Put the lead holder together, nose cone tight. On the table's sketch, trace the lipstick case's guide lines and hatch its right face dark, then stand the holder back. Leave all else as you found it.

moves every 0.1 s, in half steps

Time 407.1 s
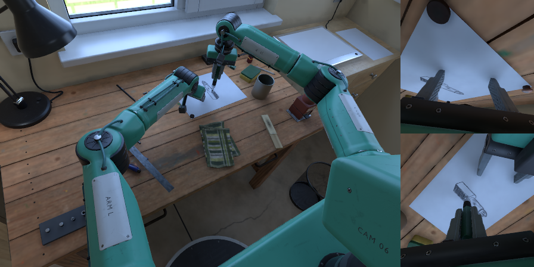C553 R540653436500600500400500502014e618608387 L519672426522582553408500538079e463619316

R511506510
R511506510
R509506509
R509506509
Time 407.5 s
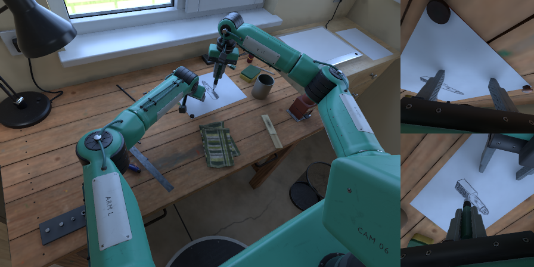C553 R541653438499600499400499502014e618608387 L519672426522582553408500538079e463619316

R509506509
R507506509
hold
R500502500
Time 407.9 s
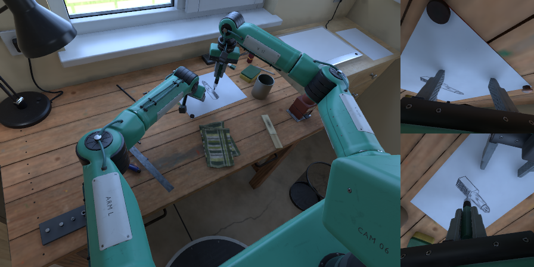C553 R542653439499600499400499502014e618607387 L519672426522582553408500538079e463619316

R498498498
R490496486
R481496477
R483498479
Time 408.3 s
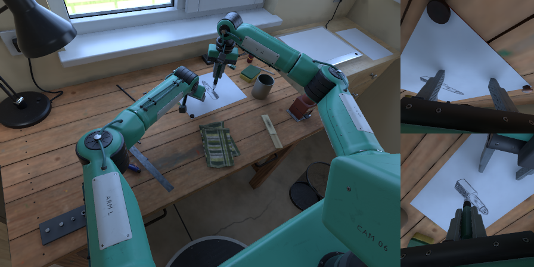C553 R540653437500600500400500502014e618607387 L519672426522582553408500538079e463619316

R492500487
R499504494
R500506498
R500506500
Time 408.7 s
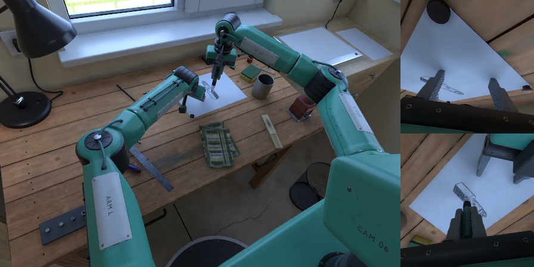C553 R539653436500600501400500502014e618608387 L519672426522582553408500538079e463619316

R502506502
R505506505
R507506509
R509506509
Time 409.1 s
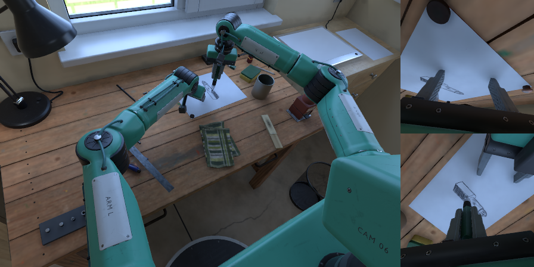C553 R539653437499600500400499502014e618608387 L519672426522582553408500538079e463619316

R509506509
R511506508
R511506508
R508506511
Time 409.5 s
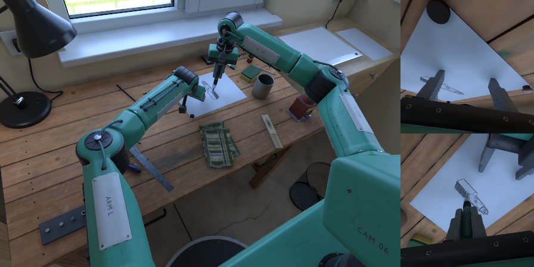C553 R541653438499600500400499502014e618608387 L519672426522582553408500538079e463619316

R508506511
hold
R503506505
R504502503
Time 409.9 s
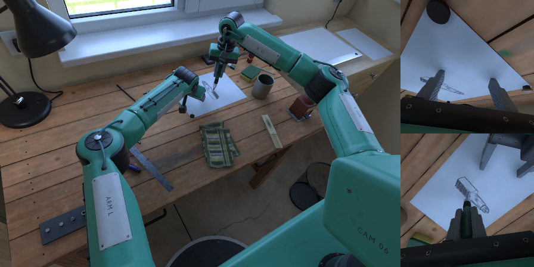C553 R542653439499600499400499502014e618608387 L519672426522582553408500538079e463619316

R500498500
R492496489
R483496477
R485498480
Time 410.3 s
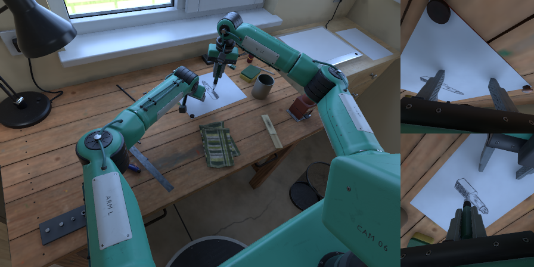C553 R540653438500600500400500502014e618607387 L519672426522582553408500538079e463619316

R492500487
R497504493
R498506498
R500506500
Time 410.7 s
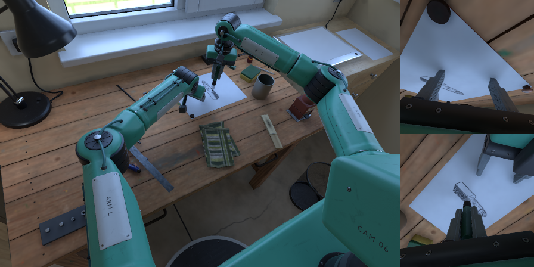C553 R539653436500600501400500502014e617607387 L519672426522582553408500538079e463619316

R502506500
R503506505
R507506507
R509506509
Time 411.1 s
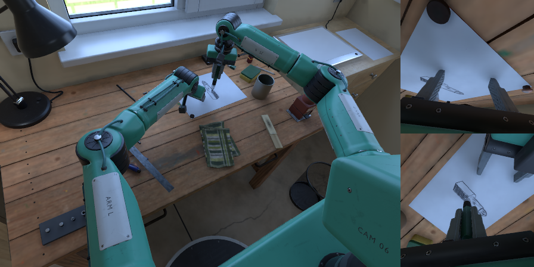C553 R539653437500600500400500502014e617608387 L519672426522582553408500538079e463619316

R509506509
R509506507
R509506507
R509506509
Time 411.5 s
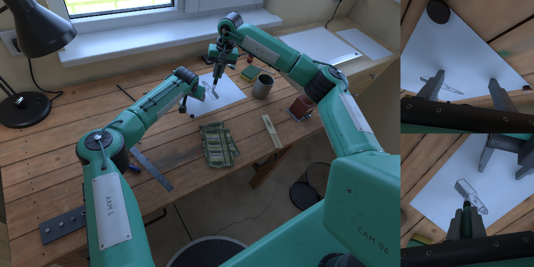C553 R541653438499600499400499502014e618608387 L519672426522582553408500538079e463619316

R508506511
R505506509
hold
hold
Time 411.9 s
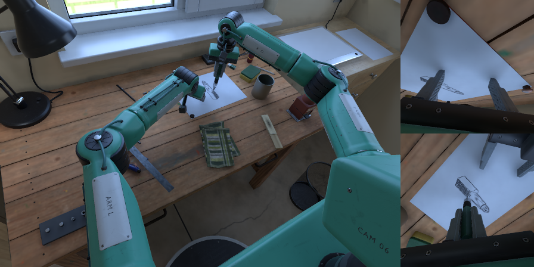C553 R542653440500600499400500502014e617607387 L519672426522582553408500538079e463619316

R502500500
R500496498
R490496486
R482496475
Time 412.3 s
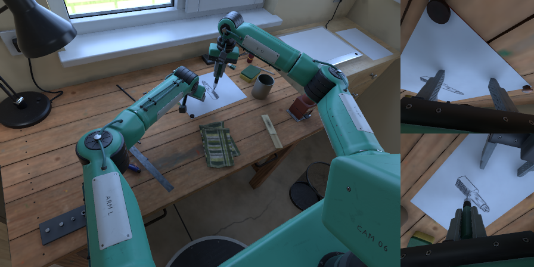C553 R541653439500600500400500502014e618607387 L519672427522582553408500538079e463619316

R485498478
R494500489
R497504495
R498506498
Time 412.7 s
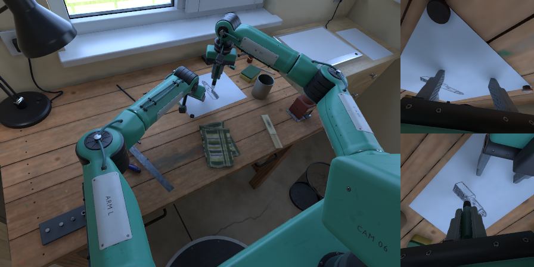C553 R539653436500600500400500502014e617607387 L519672426522582553408500538079e463619316

hold
R502506500
R505506505
R507506507
